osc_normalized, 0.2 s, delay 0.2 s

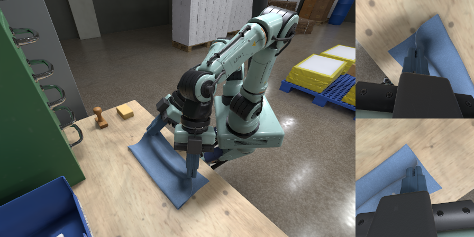R 276 397 956, 64 21 -73, 31 -95 -1, 2. L 139 537 953, -1 32 -95, 100 4 0, 2. Camera 152 819 1354, 7 -78 -63, -99 -11 1

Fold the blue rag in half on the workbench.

[-0.034, -0.019, -0.069, -0.012, 0.009, -0.025, 1.00, -0.027, -0.021, -0.077, 0.000, 0.001, -0.020, 1.00]
